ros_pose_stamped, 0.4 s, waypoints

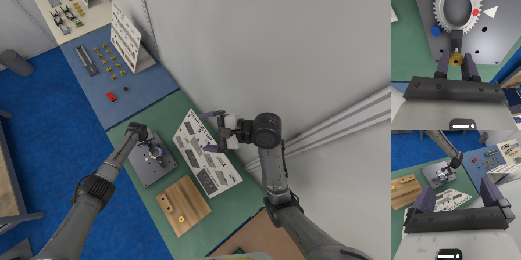R 391 -53 515, 22 85 -47, 85 6 52, 94. L 516 253 91, 0 0 -100, -38 93 0, 29. Base. Camera 216 -4 990, 36 -3 -93, -8 -100 0
right_pose: {position: {x: 0.3911, y: -0.0534, z: 0.5148}, orientation: {x: -0.485, y: -0.708, z: -0.484, w: 0.172}}
right_gripper: {position: 0.0940}
left_pose: {position: {x: 0.5158, y: 0.2532, z: 0.0911}, orientation: {x: 0.193, y: -0.981, z: 0.000, w: 0.003}}
left_gripper: {position: 0.0286}
base: {forward: 0.0000, left: 0.0000, turn_left: 0.000}

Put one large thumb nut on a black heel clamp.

left_pose: {position: {x: 0.5147, y: 0.2536, z: 0.0846}, orientation: {x: 0.192, y: -0.981, z: 0.000, w: 0.003}}
left_gripper: {position: 0.0008}
base: {forward: 0.0001, left: 0.0000, turn_left: 0.000}
